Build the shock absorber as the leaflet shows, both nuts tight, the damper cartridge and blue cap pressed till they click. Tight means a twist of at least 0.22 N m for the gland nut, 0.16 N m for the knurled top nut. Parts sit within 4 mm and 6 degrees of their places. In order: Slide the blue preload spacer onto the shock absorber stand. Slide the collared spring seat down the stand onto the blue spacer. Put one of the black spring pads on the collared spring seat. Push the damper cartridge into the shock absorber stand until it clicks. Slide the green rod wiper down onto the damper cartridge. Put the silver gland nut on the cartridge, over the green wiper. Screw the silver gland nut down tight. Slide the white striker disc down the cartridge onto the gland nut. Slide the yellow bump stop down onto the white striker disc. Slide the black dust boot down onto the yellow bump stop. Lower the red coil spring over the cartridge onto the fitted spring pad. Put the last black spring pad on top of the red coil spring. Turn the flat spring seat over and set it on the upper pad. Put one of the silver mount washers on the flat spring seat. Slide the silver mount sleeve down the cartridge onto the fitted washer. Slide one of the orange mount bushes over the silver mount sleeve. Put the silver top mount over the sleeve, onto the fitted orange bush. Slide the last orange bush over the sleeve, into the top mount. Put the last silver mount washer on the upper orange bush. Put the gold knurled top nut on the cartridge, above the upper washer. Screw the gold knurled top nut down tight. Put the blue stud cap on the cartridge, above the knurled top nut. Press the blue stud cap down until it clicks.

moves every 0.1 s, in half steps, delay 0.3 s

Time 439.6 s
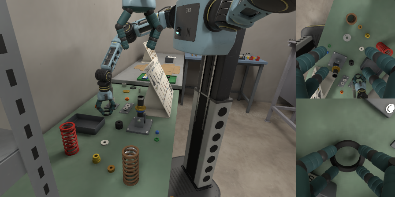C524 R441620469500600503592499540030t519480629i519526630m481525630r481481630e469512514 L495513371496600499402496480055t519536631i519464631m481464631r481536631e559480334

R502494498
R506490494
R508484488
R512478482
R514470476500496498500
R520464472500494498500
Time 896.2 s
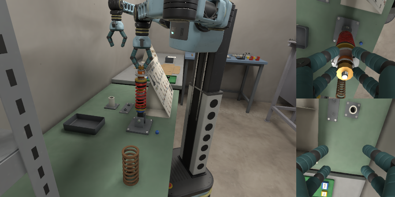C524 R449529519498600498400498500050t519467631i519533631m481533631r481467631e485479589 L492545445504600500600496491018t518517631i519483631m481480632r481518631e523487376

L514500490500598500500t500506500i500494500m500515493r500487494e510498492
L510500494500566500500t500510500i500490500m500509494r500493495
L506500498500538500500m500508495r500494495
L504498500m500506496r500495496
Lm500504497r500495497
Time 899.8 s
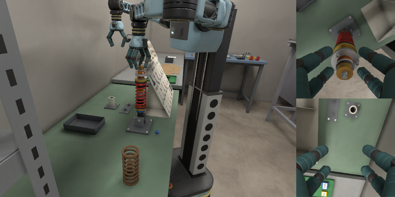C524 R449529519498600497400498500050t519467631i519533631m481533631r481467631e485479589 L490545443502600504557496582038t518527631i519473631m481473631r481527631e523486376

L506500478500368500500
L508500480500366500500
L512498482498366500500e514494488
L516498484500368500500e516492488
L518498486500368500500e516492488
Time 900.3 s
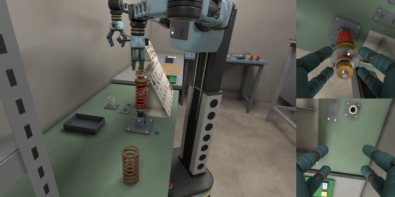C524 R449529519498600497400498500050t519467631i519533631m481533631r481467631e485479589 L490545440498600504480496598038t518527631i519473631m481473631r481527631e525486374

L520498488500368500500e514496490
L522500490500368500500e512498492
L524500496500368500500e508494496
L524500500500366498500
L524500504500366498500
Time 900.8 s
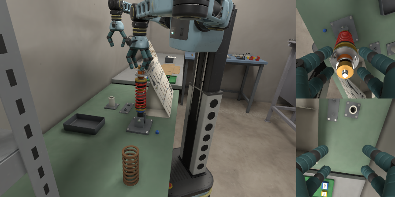C524 R449529519498600497400498500050t519467631i519533631m481533631r481467631e485479589 L493545439496600501411495545038t518527631i519473631m481473631r481527631e529485371

L522500506500366500500
L520500510500368500500
L518500512500370500500
L514500514500380500500
L512500514500396500500t500495500i500505500m500505500r500495500e490494508
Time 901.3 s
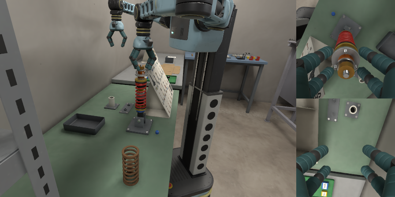C524 R449529519498600498400498500050t519467631i519533631m481533631r481467631e485479589 L495545440496600497410496458038t518527631i519473631m481473631r481527631e530484370

L508500510500428500500m500510500
Lt500495500i500506500m500505500r500494500
Lt500495500i500506500m500505500r500494500
Lt500495500i500505500m500504500r500495500
Lt500496498i500508497m500509497r500491497
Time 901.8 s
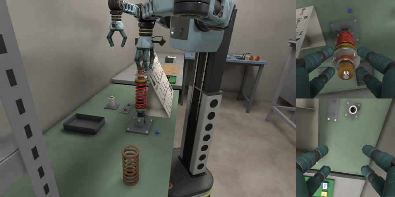C524 R449529519498600498400498500050t519467631i519533631m481533631r481467631e485479589 L496546442499600495464495407031t518523631i519476631m481477631r481524631e529484372

Lt500491496i500516493m500519493r500481493
Lt500488494i500520490m500524489r500476489
Lt500492496i500514493m500522490r500478490
Lt500498499i500504498m500520491r500480491
Lt500501501i500499501m500518493r500482493
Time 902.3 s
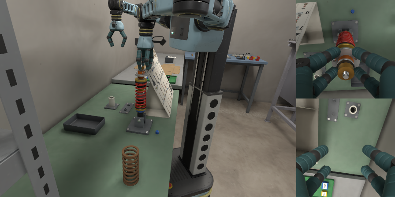C524 R449529519498600498400498500050t519467631i519533631m481533631r481467631e485479589 L496546443499600495471495404011t518515629i519488629m481481631r481520631e528483372

Lt500501501m500517493r500483493
Li500499501m500516494r500484494
Lt500501500i500498501m500515494r500485494
Lt500501501i500498501m500514495r500485495
Lt500502501i500498501r500486495
Lt500501501
L502498500500502500500m500513495
L502498498500518500500i500499500r500487495
L500498494500542500500i500498501
L496498490500574500500t500501500r500487496
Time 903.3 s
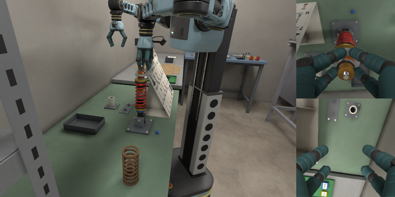C524 R449529519498600498400498500050t519467631i519533631m481533631r481467631e485479589 L496546443500600495471495404003t518512628i519494626m481481631r481520631e528483372

L494498486500600500500
L490498486500618500500
L488498486500626500500t500499499i500501499m500513495r500486495e506500496
L484498490500630500500t500498499i500502498m500515494r500484494e502498498
L482498492500630500500t500498499i500503498m500516494r500483494
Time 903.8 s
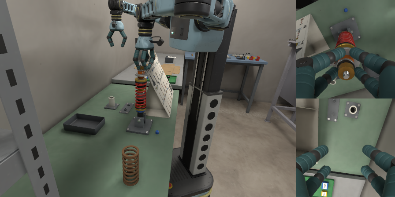C524 R449529518498600498400498500050t519467631i519533631m481533631r481467631e485479589 L496546441498600496436496424005t518513629i519492627m481482631r481521631e529484371

L482498496500630500500t500498499i500504498m500517493r500482493
L482498500500630502500i500503499
L482500504500632502500
L484500508500632500500
L484500512500632500500e484500512
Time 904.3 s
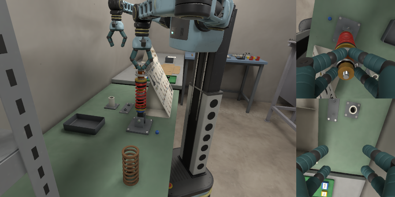C524 R449529518498600498400498500050t519467631i519533631m481533631r481467631e485479589 L494546439496600499400496509000t518511627i519496625m481482631r481520631e529485371

L486498516502630500500i500500501e486498510
L490498518502630500500r500483494
L494498522502630500500
L496498522500632500500
L500498524500632500500t500500501m500516494r500484495
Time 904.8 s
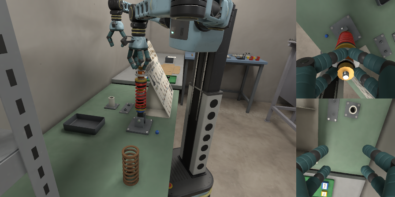C524 R449529518498600498400498500050t519467631i519533631m481533631r481467631e485479589 L491546439497600502437496578000t518511627i519496626m481481631r481520630e527485373

L504498524500632502500i500499500r500485495
L508498522502630500500m500516494e488502510
L512498520502630500500t500501500i500497500m500515495r500487495e490498510
L516498518502630500500t500506503i500488505m500503500r500498501
L518498516500630500500
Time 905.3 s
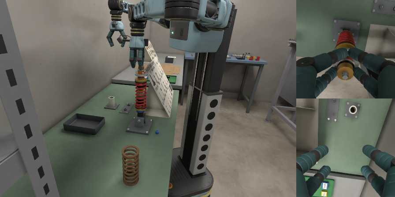C524 R449529518498600498400498500050t519467631i519533631m481533631r481467631e485479589 L490546441500600503521497598000t518511628i519495626m481481631r481519631e524486375

L520498514500630500500m500504500r500497500
L522500510500632500500m500506500r500496500
L522500506500632498500m500507499
L524500502500632498500m500508498r500496499
L524500500500630498500m500508498r500495499e506498494
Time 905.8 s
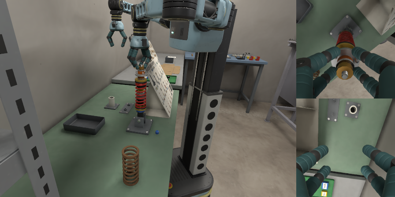C524 R449529519498600498400498500050t519467631i519533631m481533631r481467631e485479589 L491546444503600502589496545016t518516631i519484631m481479632r481519632e522486377

L524500496500630500500r500495498
L522500494500628500500m500509497r500494498
L520500490500618500500m500509497
L516500490500602498500t500505500i500495500m500505497r500498498
L512500492500572498500t500510500i500490500m500498498r500504498
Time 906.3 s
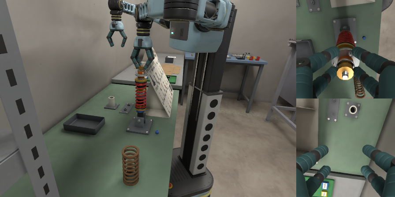C524 R449529519498600497400498500050t519467631i519533631m481533631r481467631e485479589 L493546445504600499591496459017t518517631i519483631m481480632r481519632e523486376

Lt500509500m500496498r500506498
Lm500496498r500506498
Li500497500m500495500r500504500
Lm500496501
Lr500501501
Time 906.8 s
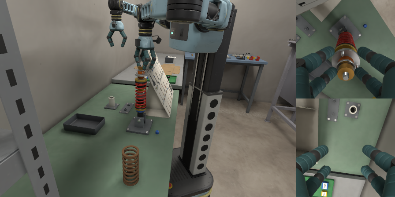C524 R449529519498600497400498500050t519467631i519533631m481533631r481467631e485479589 L495546445503600497555496417036t518526631i519474631m481477630r481525630e525487374

Lm500498501
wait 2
L500500502500478502500
L498500504500456502500
L494500508500424500500
L490500510500400500500e488494510
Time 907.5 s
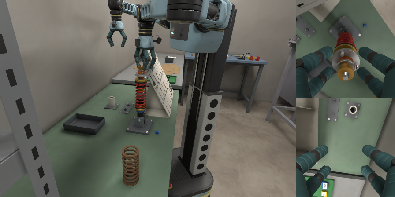C524 R449529519498600497400498500050t519467631i519533631m481533631r481467631e485479589 L495546445503600497555495417038t518527631i519473631m481473631r481527631e525487374

L486498510500384500500
L484498508500378502500
L484500504500376502500
L482500500500374502500
L482498496502374502500
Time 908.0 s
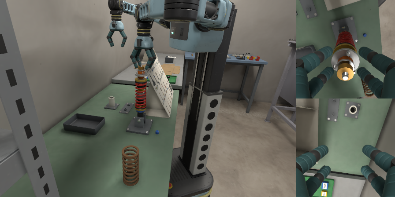C524 R449529519498600498400498500050t519467631i519533631m481533631r481467631e485479589 L493546445505600498592495460038t518527631i519473631m481473631r481527631e523487376

L484498492502374502500e502492500
L486498490500374500500e502494498
L486498486500374500500e504496496
L488498484500374500500e506498494
L490500482500374502500e508496494
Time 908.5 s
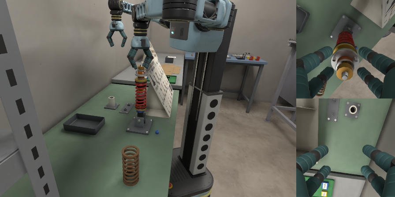C524 R449529519498600497400498500050t519467631i519533631m481533631r481467631e485479589 L491546444503600502590496543038t518527631i519473631m481473631r481527631e522487377

L494500482500372502500
L498500482500372502500
L502498480500374500500
L506500478500374500500
L508500478500374500500
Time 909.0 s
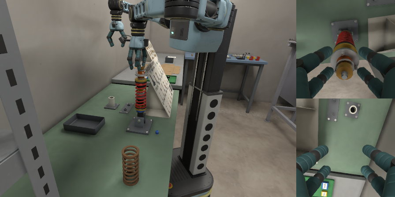C524 R449529519498600497400498500050t519467631i519533631m481533631r481467631e485479589 L490546442500600504517496598038t518527631i519473631m481473631r481527631e524486375

L512500480500374500500
L516498482500374500500
L518498486500374500500e514494490
L520498488498374500500e510492494
L520498492500374500500e510494494
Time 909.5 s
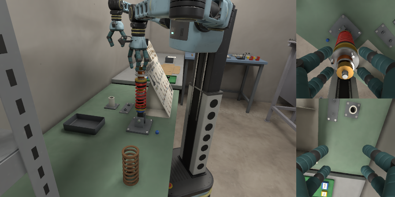C524 R449529519498600497400498500050t519467631i519533631m481533631r481467631e485479589 L492546439497600503437495578038t518527631i519473631m481473631r481527631e527486372

L522500494500374500500e510494494
L522500498500372500500
L522500500500372498500
L522498504500374498500
L520498508500374500500
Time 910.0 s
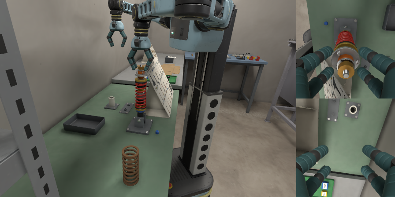C524 R449529519498600497400498500050t519467631i519533631m481533631r481467631e485479589 L494546439495600500401495512038t518527631i519473631m481473631r481527631e529485371

L518498510500376500500
L514500512500386500500
L512500512500404500500t500495500i500505500m500505500r500496500e492496506
L508500508500434500500e496492502
Lt500495500i500505500m500505500r500496500
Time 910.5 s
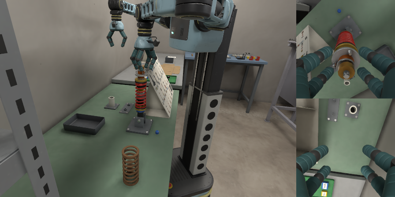C524 R449529519498600498400498500050t519467631i519533631m481533631r481467631e485479589 L496545441497600496426495433038t518527631i519473631m481473631r481527631e530485371

Lt500495500i500505500m500505500r500496500
Lt500495500i500505500m500505500r500496500
Lt500495500i500505500m500505500r500496500
Lt500495500i500505500m500501500r500501500
Lt500495500i500505500m500500499
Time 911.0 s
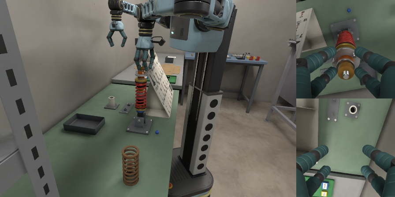C524 R449529519498600498400498500050t519467631i519533631m481533631r481467631e485479589 L496546442499600496455495411023t518519631i519480631m481480631r481522631e529484371

Lt500495500i500505500
Lt500495500i500505500
Lt500495500i500505500
Lt500495500i500505500m500499500
Lt500495500i500505500
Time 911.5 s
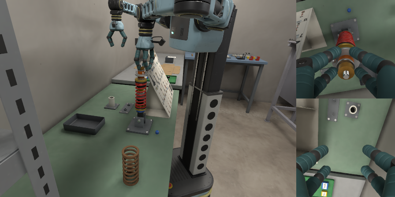C524 R449529519498600497400498500050t519467631i519533631m481533631r481467631e485479589 L496546442499600496455496411009t518512631i519487631m481479631r481523631e529484371

Lt500496500i500505500
Lt500498499i500504498m500504499r500496499
Lt500490495i500515492m500516495r500484495
Lt500498499i500504499m500504500r500496500
Lt500493497i500510495m500509497r500491497
Lt500485492i500523487m500522491r500478491
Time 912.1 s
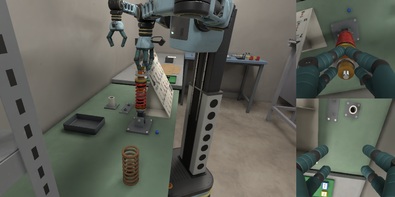C524 R449529519498600498400498500050t519467631i519533631m481533631r481467631e485479589 L496546442499600496455496411000t518506631i519493631m481480631r481521631e529484371

Lt500477486i500533476m500533482r500466482
Lt500478486i500533476m500533482
L504498500
hold
hold
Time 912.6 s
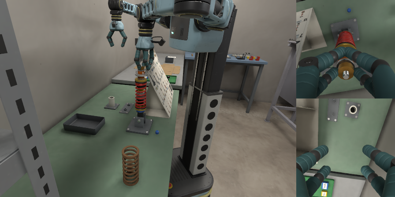C524 R449529519498600498400498500050t519467631i519533631m481533631r481467631e485479589 L496546442499600496455496411000t518504630i519494630m481482630r481519630e529484371

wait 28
L502498496500522500500
L500498492500546500500
L496498490500578500500
L492498488500602500500
L488498488500618500500
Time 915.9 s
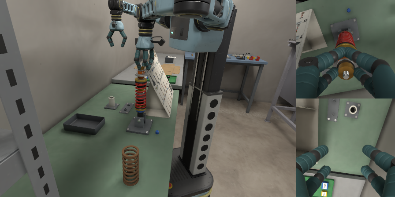C524 R449529519498600498400498500050t519467631i519533631m481533631r481467631e485479589 L496546442499600496451496413000t518504630i519494630m481482630r481519630e529484371

L486498490500624500500
L484498494500628500500e498502500
L482500498500628500500e494496504
L482500500500630502500
L484500504500630502500
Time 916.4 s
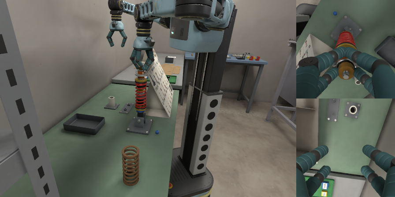C524 R449529518498600498400498500050t519467631i519533631m481533631r481467631e485479589 L495546440497600498406496466000t518504630i519494630m481482630r481519630e530485371

L484500508500630502500
L486500510500630500500
L486500514500628500500
L488500516500628500500
L492500518500628500500
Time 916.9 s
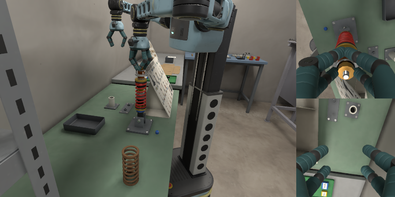C524 R449529518498600498400498500050t519467631i519533631m481533631r481467631e485479589 L493546439496600501414496551000t518504630i519494630m481482630r481519630e529485371

L496498520502630500500e484498514
L500500522502630500500
L502500522502630500500
L508498522500630500500
L510498522500626500500
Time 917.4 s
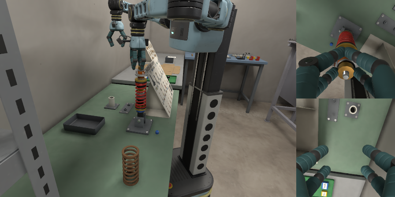C524 R449529518498600498400498500050t519467631i519533631m481533631r481467631e485479589 L490546440499600503484496599000t518504630i519494630m481482630r481519630e525486374

L512498518500614500500
L512498514502598500500
L512498510502566500500
hold
hold
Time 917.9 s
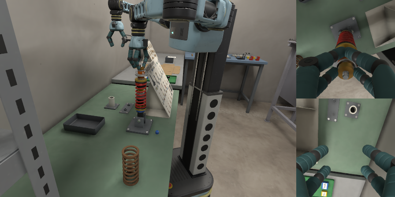C524 R449529518498600498400498500050t519467631i519533631m481533631r481467631e485479589 L490546443502600503563496578000t518504630i519494630m481482630r481519630e523486376

hold
hold
L504498502500500500500
hold
hold
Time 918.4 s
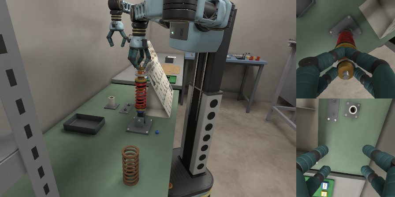C524 R449529518498600498400498500050t519467631i519533631m481533631r481467631e485479589 L490546443503600503579496562000t518504630i519494630m481482630r481519630e522487376

L506498504500520500500
L510498506500542500500e498494502
L512498506500560500500
L514498506500568500500
L516500506500570500500
L516498506500568500500
L512498504500550500500
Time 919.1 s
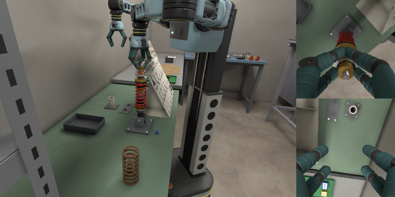C524 R449529518498600498400498500050t519467631i519533631m481533631r481467631e485479589 L490546444503600502588496547000t518504630i519494630m481482630r481519630e522486377

hold
hold
hold
hold
hold
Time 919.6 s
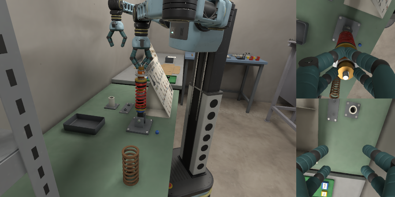C524 R449529518498600498400498500050t519467631i519533631m481533631r481467631e485479589 L491546445504600501600496508000t518504630i519494630m481482630r481519630e522487376

L508498502500518500500
L510498504500538500500
L512498502500554500500
L514498500500556500500
L510498500500542500500
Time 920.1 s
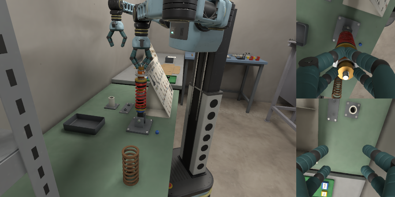C524 R449529518498600498400498500050t519467631i519533631m481533631r481467631e485479589 L491546445504600501600496505000t518504630i519494630m481482630r481519630e522487376

hold
hold
L504498502500504500500
hold
hold
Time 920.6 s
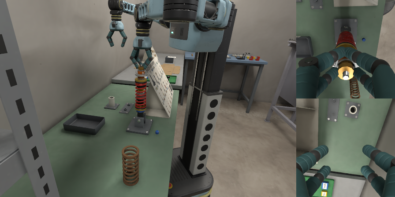C524 R449529518498600498400498500050t519467631i519533631m481533631r481467631e485479589 L492546445504600500597496475000t518504630i519494631m481482630r481519630e523487376

L508500500500518500500
L510500500500538500500
L512500498500554500500
L514500498500558500500
L512500498500544500500
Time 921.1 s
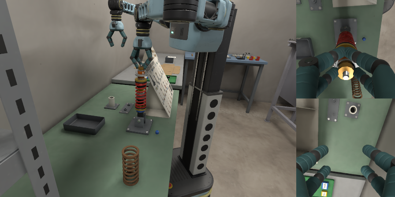C524 R449529518498600498400498500050t519467631i519533631m481533631r481467631e485479589 L492546445504600500596496471000t518504630i519494630m481482630r481519630e523487376

hold
hold
hold
hold
hold
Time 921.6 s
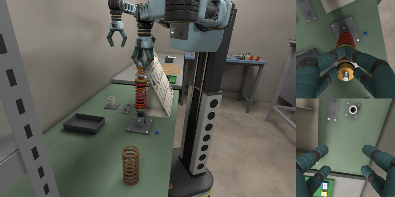C524 R449529519498600497400498500050t519467631i519533631m481533631r481467631e485479589 L494546446504600498582496442000t518504630i519494630m481482630r481519630e524488375

L504500496500520500500
L506500494500538500500e504492498
L508500492500554500500
L508500490500558500500
L504500490500546500500
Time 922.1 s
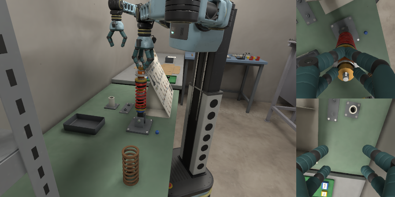C524 R449529519498600497400498500050t519467631i519533631m481533631r481467631e485479589 L494546446504600498579496438000t518504630i519494630m481482630r481519630e524488375

hold
hold
hold
hold
hold
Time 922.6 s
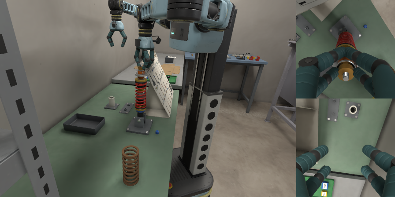C524 R449529519498600497400498500050t519467631i519533631m481533631r481467631e485479588 L495546445503600497557496418000t518504630i519494630m481482630r481519630e525487374

Li500532477
Lt500489492i500521486m500523489r500476489
Lt500508499i500498497m500506497r500494497
Lt500521502i500481501m500493501r500507501
Lt500521502i500479502m500491501r500508501
Lm500490501r500508501
Lm500494501r500505501
Li500496500m500498500r500502500
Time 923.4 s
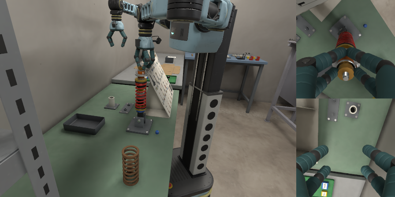C524 R449529519498600497400498500050t519467631i519533631m481533631r481467631e485479588 L494546445503600497557496418006t518512630i519491629m481480630r481521630e525487374

Lm500501500
Lr500499500
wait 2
L502498502500482500500
L500498506500460500500
L496498508500432500500
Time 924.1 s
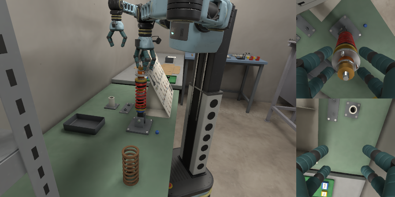C524 R449529519498600497400498500050t519467631i519533631m481533631r481467631e485479589 L494546445503600497556496417038t518527631i519473631m481473631r481527631e525487374

L492498510500412500500
L488500508500400502500
L488500506500394502500
L486500504500390502500
L486498502500390500500
